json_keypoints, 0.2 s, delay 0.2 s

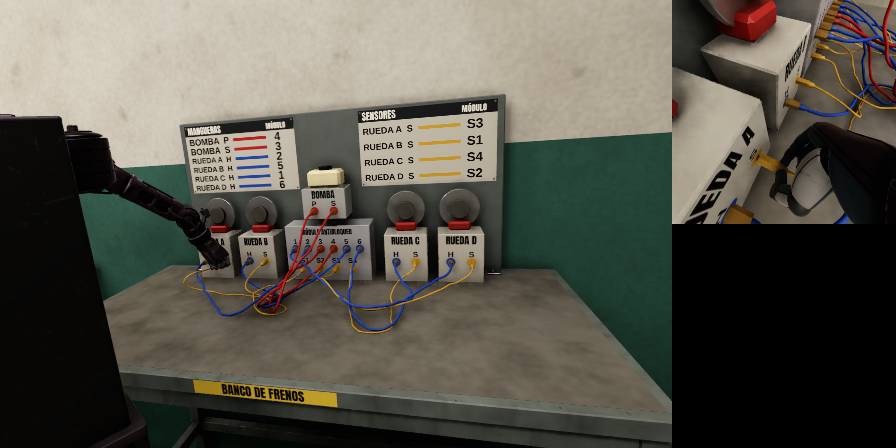R 403 -522 55, 58 -15 -80, -75 -48 -45, 0, tips 15 30 90, 15 46 92, 5 38 52, -9 36 47, -18 35 42. Base. Camera -701 -34 423, 72 -66 -22, -68 -73 -7
{"arm": {"points": [333.4, -503.2, 150.7, 410.8, -516.8, 59.5, 395.6, -526.5, 50.4], "thumb": [14.8, 29.6, 90.4], "index": [15.4, 46.4, 92.3], "middle": [5.4, 38.4, 52.1], "ring": [-8.7, 36.5, 46.6], "little": [-18.2, 35.2, 42.3]}, "base": [0.0, 0.0, 0.000]}

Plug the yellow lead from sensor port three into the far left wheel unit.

{"arm": {"points": [336.9, -509.1, 150.7, 414.4, -523.2, 59.7, 399.4, -532.8, 50.6], "thumb": [17.4, 42.3, 83.4], "index": [18.7, 33.4, 83.4], "ring": [-9.1, 35.9, 47.1], "little": [-17.6, 34.5, 43.0]}}
